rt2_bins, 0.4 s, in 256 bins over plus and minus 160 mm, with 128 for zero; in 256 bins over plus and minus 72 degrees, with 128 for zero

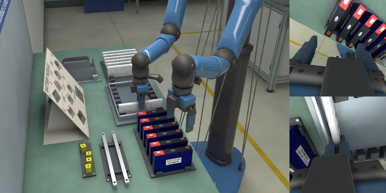R 504 8 53, 0 0 -100, -35 -94 0, 14. L 574 359 198, 0 0 -100, 0 -100 0, 94. Base. Camera 1218 1067 895, -48 -70 -53, -82 57 0

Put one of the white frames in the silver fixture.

0 128 128 128 128 128 128 180 128 128 128 128 128 128 0 128 128 128
